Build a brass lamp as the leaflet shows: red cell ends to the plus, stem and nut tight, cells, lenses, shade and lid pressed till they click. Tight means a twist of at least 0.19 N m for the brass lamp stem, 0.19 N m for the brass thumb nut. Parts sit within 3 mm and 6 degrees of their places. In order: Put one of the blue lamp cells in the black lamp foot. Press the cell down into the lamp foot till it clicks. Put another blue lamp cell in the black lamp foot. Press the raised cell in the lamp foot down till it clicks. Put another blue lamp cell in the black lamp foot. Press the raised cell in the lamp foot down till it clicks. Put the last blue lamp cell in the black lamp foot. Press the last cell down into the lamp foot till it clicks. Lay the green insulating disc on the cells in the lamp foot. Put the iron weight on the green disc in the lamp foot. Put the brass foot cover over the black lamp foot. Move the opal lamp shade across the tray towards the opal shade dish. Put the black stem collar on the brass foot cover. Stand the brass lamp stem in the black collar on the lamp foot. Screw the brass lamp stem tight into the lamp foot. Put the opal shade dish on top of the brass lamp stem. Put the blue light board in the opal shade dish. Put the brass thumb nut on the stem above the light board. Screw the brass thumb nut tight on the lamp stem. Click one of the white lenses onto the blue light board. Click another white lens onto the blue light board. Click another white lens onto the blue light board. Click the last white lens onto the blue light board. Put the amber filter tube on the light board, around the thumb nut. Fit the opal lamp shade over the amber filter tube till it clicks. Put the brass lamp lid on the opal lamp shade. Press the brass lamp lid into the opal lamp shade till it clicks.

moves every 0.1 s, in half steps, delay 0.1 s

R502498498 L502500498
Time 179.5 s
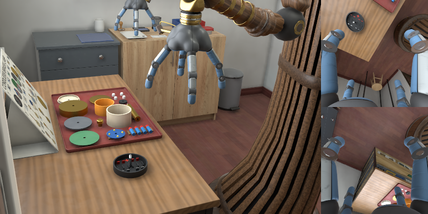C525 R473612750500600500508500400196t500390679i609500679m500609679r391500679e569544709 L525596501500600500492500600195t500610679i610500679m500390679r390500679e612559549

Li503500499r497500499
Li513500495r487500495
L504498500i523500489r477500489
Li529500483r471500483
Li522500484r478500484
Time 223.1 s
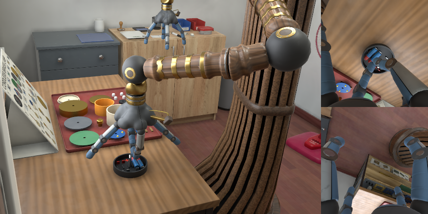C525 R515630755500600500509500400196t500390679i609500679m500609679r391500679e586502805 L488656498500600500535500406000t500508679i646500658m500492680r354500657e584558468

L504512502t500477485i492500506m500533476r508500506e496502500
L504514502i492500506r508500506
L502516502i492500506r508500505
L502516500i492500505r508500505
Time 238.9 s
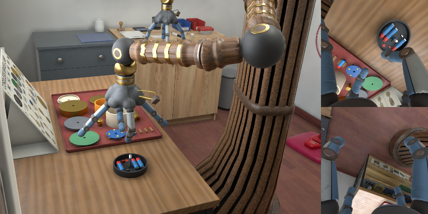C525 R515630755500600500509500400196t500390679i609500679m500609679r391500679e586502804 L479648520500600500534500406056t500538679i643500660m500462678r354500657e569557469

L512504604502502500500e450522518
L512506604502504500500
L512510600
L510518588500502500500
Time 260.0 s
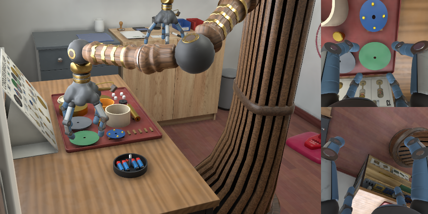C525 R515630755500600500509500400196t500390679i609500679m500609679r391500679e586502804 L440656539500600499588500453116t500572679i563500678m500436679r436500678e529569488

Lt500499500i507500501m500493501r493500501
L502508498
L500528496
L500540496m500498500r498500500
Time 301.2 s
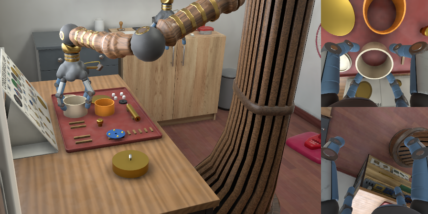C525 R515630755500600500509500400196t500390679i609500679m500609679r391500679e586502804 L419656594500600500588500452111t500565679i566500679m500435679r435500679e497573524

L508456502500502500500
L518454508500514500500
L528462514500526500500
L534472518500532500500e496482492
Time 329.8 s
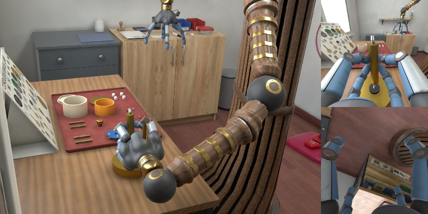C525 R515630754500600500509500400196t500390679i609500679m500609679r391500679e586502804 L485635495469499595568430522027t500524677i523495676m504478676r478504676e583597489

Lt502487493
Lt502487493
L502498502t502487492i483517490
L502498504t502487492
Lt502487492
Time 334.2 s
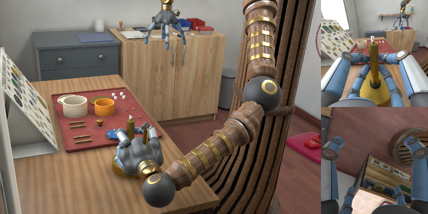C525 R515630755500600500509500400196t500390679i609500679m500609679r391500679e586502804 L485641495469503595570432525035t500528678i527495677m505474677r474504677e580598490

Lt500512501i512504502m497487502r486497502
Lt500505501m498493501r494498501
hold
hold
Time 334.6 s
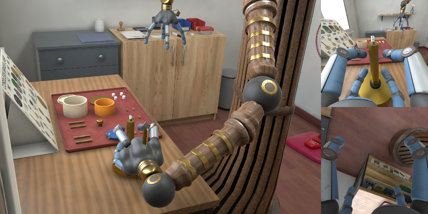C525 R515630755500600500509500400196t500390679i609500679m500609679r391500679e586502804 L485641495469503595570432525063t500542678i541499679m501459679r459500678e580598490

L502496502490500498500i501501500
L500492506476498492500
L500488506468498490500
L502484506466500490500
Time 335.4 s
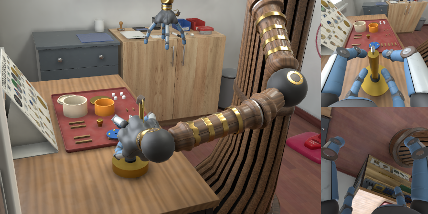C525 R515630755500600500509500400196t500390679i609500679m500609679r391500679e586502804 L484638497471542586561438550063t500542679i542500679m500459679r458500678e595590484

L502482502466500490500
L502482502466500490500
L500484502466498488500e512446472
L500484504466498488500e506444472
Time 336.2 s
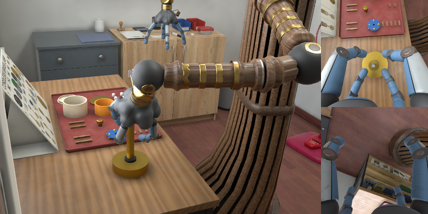C525 R515630755500600500509500400196t500390679i609500679m500609679r391500679e585502805 L485633497482584551550463578063t500542679i542500679m500459679r458500679e601568473

L500484504466500488500
L500486504466500488500
L500486506466500488500e458442480
L502486506466500488500e456442482
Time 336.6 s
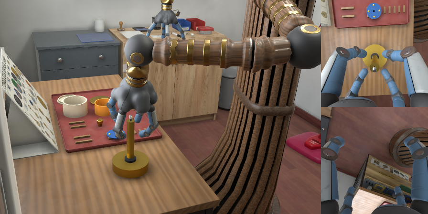C525 R515630755500600500509500400196t500390679i609500679m500609679r391500679e585502805 L484631497491596527547480586063t500542679i542500679m500459679r458500679e595556468

L502486506466500488500e448446486
L500486504466500488500e440450490
L500490504476500492500e454462494
L500494502490500498500
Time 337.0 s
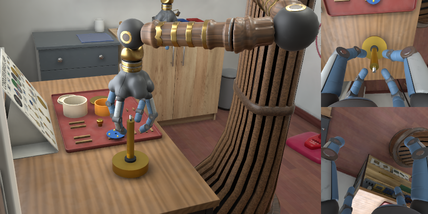C525 R515630755500600500509500400196t500390679i609500679m500609679r391500679e586502804 L484629497499600502546498589063t500542679i542500679m500459679r458500679e585544464

hold
L504500500500500500500
L504500500
hold
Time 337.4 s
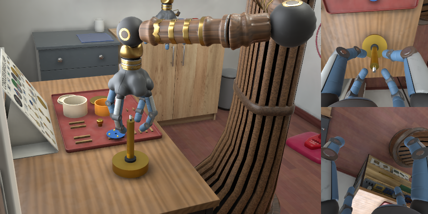C525 R515630755500600500509500400196t500390679i609500679m500609679r391500679e586502804 L485628497500600500546500589063t500542679i542500679m500459679r458500679e582542464

hold
L502498502t500497500i497500500m500503500r503500500
L504498502t500492500i491500500m500508500r508500500
L504498502t500489500i488500500m500511500r511500500
Lt500489500i488500500m500512500r511500500
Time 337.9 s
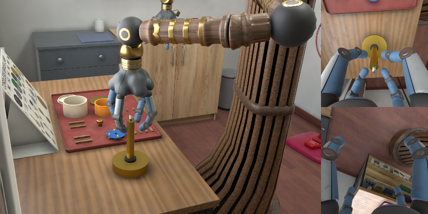C525 R515630755500600500509500400196t500390679i609500679m500609679r391500679e586502804 L485628497500600500546500589053t500536679i537500679m500464679r463500679e583542464

Lt500488500i488500500m500512500r512500500
Lt500488500i488500500m500512500r512500500
Lt500489500i488500500m500512500r512500500
Lt500498499i495500498m500504498r504500498
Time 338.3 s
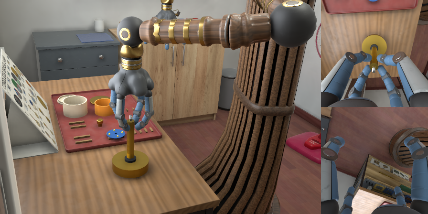C525 R515630755500600500509500400196t500390679i609500679m500609679r391500679e586502804 L485628497500600500546500589024t500521679i522500680m500477679r477500679e583542464

Lt500496497i492500495m500509495r507500496
Lt500492494i486500491m500515491r512500492
Lt500490494i484500490m500517490r514500492
Li484499491
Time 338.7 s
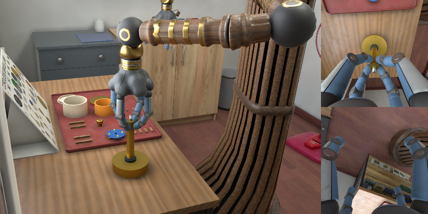C525 R515630754500600500509500400196t500390679i609500679m500609679r391500679e586502804 L485629497500600500546500589019t500518677i519501678m500480678r481500677e583542464

Lt500495497i490499494m500511494r507500496
L504498502500506500500i490499495
L504498502500540500500
L504498500500578500500t500494497i489499494m500512494r508499496
L502500500500594500500t500493497i487500494m501514493r510499495e488474498
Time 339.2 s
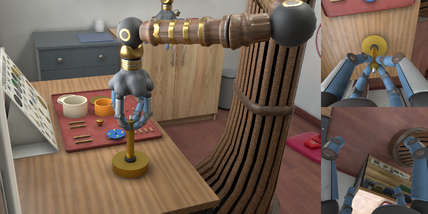C525 R515630755500600500509500400196t500390679i609500679m500609679r391500679e586502804 L485629497500600500557500582019t500518677i519500678m500480678r480501677e583541464

L502502500500596500500t500492496i486500492m501516491r512499494
L504502500500594500500t500491496i485501492m502517491r513499494
L502500500500594500500e490476498
L502502500500592498500r513499493
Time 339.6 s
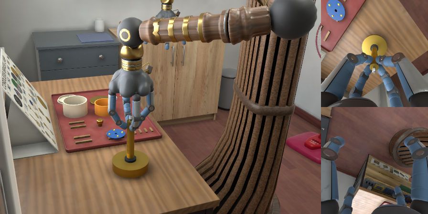C525 R515630755500600500509500400196t500390679i609500679m500609679r391500679e586502805 L485629497500600500597500524018t500518677i519500678m499480678r481501677e582536464

L502502500500592500500t500492495
L502502500500592500500e490482500
L502502500500592500500
L502502502500592500500e490482500
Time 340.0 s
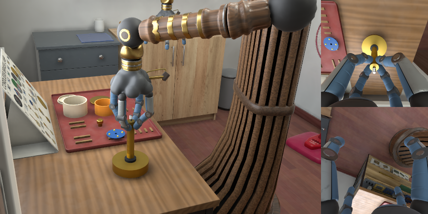C525 R515630755500600500509500400196t500390679i609500679m500609679r391500679e586502804 L485629497500600500589500454018t500518677i519500678m500480678r481501677e580531463

L502500502500590500500m502516491r512497493
L502500500500590500500
L502502502500592500500e492484500
L502500502500592500500
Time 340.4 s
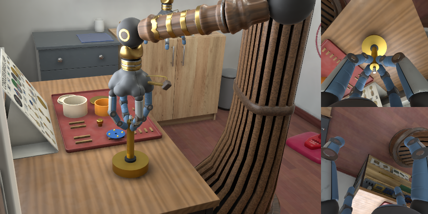C525 R515630755500600500509500400196t500390679i609500679m500609679r391500679e586502805 L485629497500600500538500407018t500518677i519500678m500480678r481501677e579528463

L502500502500592500500
L502500502500592500500e494484500
L502500502500592500500
L502500502500592500500
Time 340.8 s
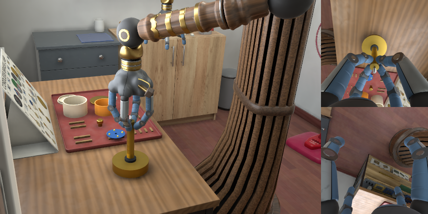C525 R515630755500600500509500400196t500390679i609500679m500609679r391500679e586502805 L485629497500600500468500405018t500519677i519501678m500481678r481501677e577524463

L504500502500592500500e490486502
L504500502500592500500
L502500502500592500500
L502500502500590500500e496492500
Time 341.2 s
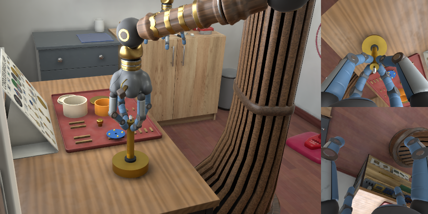C525 R515630755500600500509500400196t500390679i609500679m500609679r391500679e586502804 L485629497500600500414500449018t500519677i519501678m500481678r481501677e576521463

L504500502500590500500t500490495m503515492r511497495
L504500502500580500500
L504500502502546500500e494494502
hold
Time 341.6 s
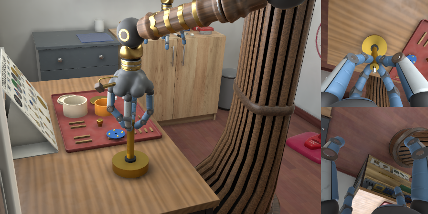C525 R515630755500600500509500400196t500390679i609500679m500609679r391500679e586502805 L485629497500600500401500514018t500519677i519501678m500481678r481501677e575519464

L504500502500500500500
hold
hold
Lt500494497i490500495m501511495r507499497
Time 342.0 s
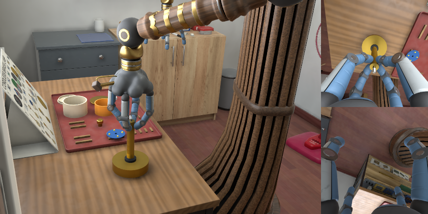C525 R515630755500600500509500400196t500390679i609500679m500609679r391500679e586502804 L485629497500600500402500520019t500519678i519501678m501480678r481500677e575518464

Lt500499499i498500499m500503499r502500499
L504498500t500501500i501500500m500499500r499500500
L502498500500492500500t500501500i501500500m500499500r498500500
L502498500500460500500t500501500i501500500m500498500r498499500
L502498500500426500500t500502500i502499500m500497500r498499500
L502498500500410500500t500506500i507499500m500494500r494500501e498512500
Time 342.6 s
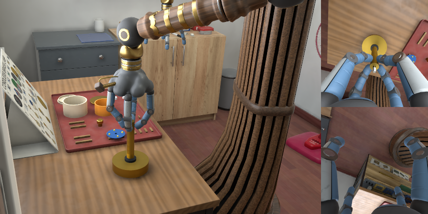C525 R515630755500600500509500400196t500390679i609500679m500609679r391500679e586502804 L485629497500600500400500499023t500521678i522502679m501478678r479500677e575519464

L502498500500406500500t500507500
L502498500500408500500m499495500r495500501e498506500
L502500500500408500500i502499500
L502498500500408500500
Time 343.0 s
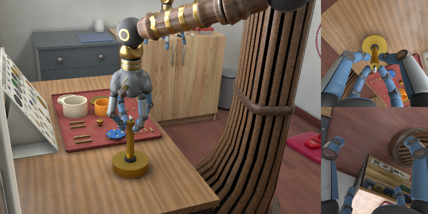C525 R515630755500600500509500400196t500390679i609500679m500609679r391500679e586502804 L485629497500600500425500434036t500528678i528501679m500472678r473500679e576521463

L502498500500408500500t500500501r499500500e500512500
L502500500500408500500
L502500500500408500500
L502498500500408500500e502514500
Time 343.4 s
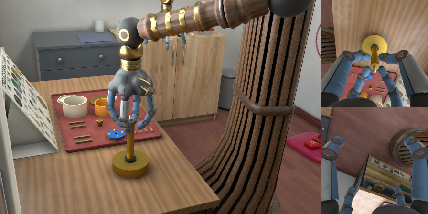C525 R515630755500600500509500400196t500390679i609500679m500609679r391500679e586502804 L485629497500600500487500401038t500529679i528500678m500471678r472500679e577524463

L502498502500410500500
L502498502500410500500
L502500502500408500500e502516500
L502500500500408500500
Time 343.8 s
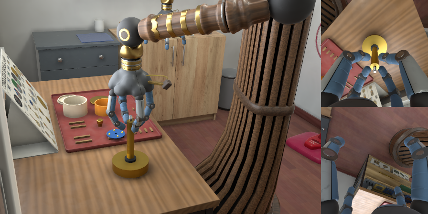C525 R515630755500600500509500400196t500390679i609500679m500609679r391500679e586502805 L485629497500600500555500416038t500529679i528500678m500471678r472500679e579528463

L502498500500408500500e502512500
L502498500500408500500
L502498500500408500500
L502498500500408500500e500520502
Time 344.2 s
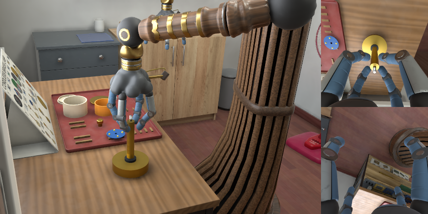C525 R515630755500600500509500400196t500390679i609500679m500609679r391500679e586502804 L485629497500600500596500473038t500529679i528500678m500471678r472500679e580531463

L504500502500408500500
L502500502500408500500e500518502
L502500502500410500500
L502498500500410500500
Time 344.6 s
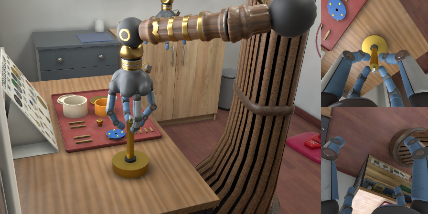C525 R515630755500600500509500400196t500390679i609500679m500609679r391500679e586502804 L485629497500600500591500543038t500529679i528500678m500471678r472500679e581535463

L502498500500408500500e502520502
L502498500500408500500
L500498502500406500500
L502500502498404500500e500526504
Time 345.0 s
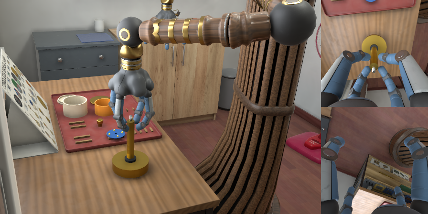C525 R515630755500600500509500400196t500390679i609500679m500609679r391500679e586502804 L485628497500600501541499591038t500529679i528500678m500471678r472500679e582541464

L502500500498404500500
L502498500500406500500e502524504
L502498500500406500500
L502498500500404500500e502528506
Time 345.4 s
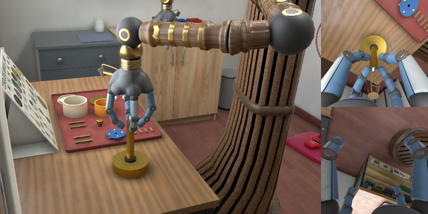C525 R515630755500600500509500400196t500390679i609500679m500609679r391500679e586502804 L485628497501600500469500595038t500529679i528500678m500471678r472500679e583547465

L500500502500406502500t500498500i499500500m500501500r501500500
L502500500498438500500t500492500i494500500m500506500r507500500
L502500500498478500500t500488500i489500500m500511500r511500500
Lt500494500i489500500m500511500r511500500
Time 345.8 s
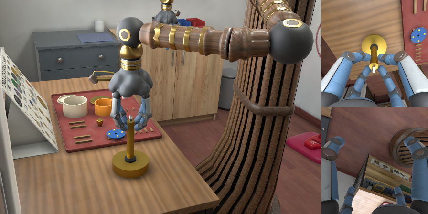C525 R515630755500600500509500400196t500390679i609500679m500609679r391500679e586502804 L485629497500600500423500564029t500523679i525500679m500474679r475500679e584553466

L502498502500500500500t500495500i495500500m500505500r506500500
Lt500497498i497500498m500502498r502500498
Lt500492495i490500493m500509494r508500494
Lt500488493i483500490m500516491r514500491
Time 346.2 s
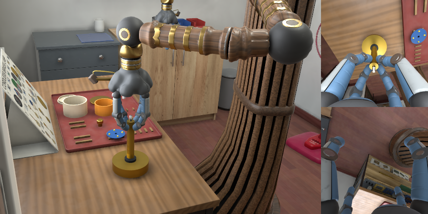C525 R515630755500600500509500400196t500390679i609500679m500609679r391500679e586502804 L484628497500600500423500563020t500519679i521500680m500479679r481500679e584553466

Lt500487493i482501490m500518490r516500491
Lt500491495i487501493m500513493r511500494
L504498500500504500500t500492496i488501494m500512494r510500495
L502498500500534500500e496482496
L502500502500572500500t500490495i486501493m500514493r512500494
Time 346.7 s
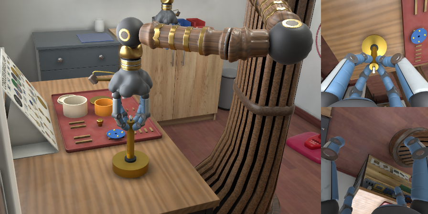C525 R515630755500600500509500400196t500390679i609500679m500609679r391500679e586502804 L485629497500600500423500564018t500518678i520500678m500480678r482500678e584553466

L502500502500592500500t500489494i484501491m501515491r513500492e492472494
L504500500500594500500t500488493i482501490m501517490r515500491
L502502500502594500500t500488494r515500492e494470494
L502502500502592500500
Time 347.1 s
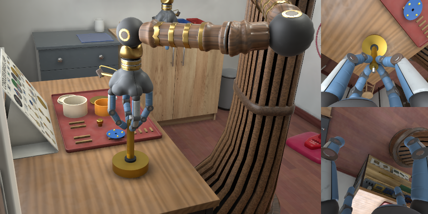C525 R515630755500600500509500400196t500390679i609500679m500609679r391500679e586502804 L485629497500600500476501597018t500517678i520499678m500480678r482500678e583547465

L502502500500592500500m501517491e492474496
L502502500500594500500
L502502502500594500500e490478498
L502502502500592500500
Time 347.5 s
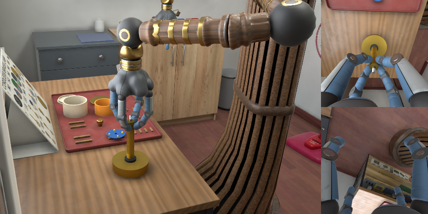C525 R515630755500600500509500400196t500390679i609500679m500609679r391500679e586502804 L485629497500600500546500589018t500517679i520499678m499480678r482500678e582541464

L502502500500592500500e492476498
L502502502502592500500
L500502502502592500500e492478498
L500502502500592500500
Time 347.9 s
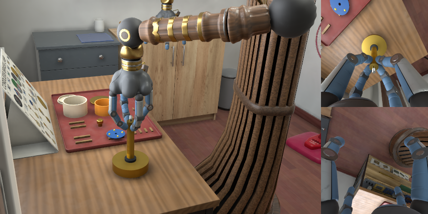C525 R515630755500600500509500400196t500390679i609500679m500609679r391500679e586502805 L485629497500600500593500537018t500517679i519499678m499480678r482500678e581535464

L500502502500594500500
L502502502500594500500i483502491m503518491r515499492e490482500
L502502502500592500500
L502502504500592500500
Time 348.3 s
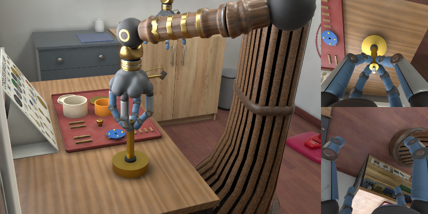C525 R515630754500600500509500400196t500390679i609500679m500609679r391500679e586502804 L485629497500600500594500466018t500517679i519499678m499480678r482500678e579531463

L502502504502592500500e492484500
L502502504502592500500
L502502502500594500500
L502502504500594500500e488486502
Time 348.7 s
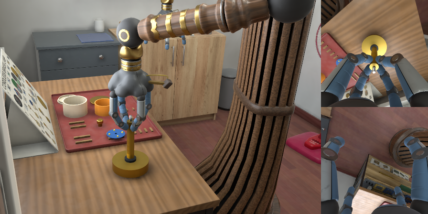C525 R515630755500600500509500400196t500390679i609500679m500609679r391500679e586502804 L485629497500600500549500413018t500518679i519500678m500480678r482500678e578527463

L502502504500592500500
L502502504500592500500
L504502504500592500500e490488502
L504502502500592500500
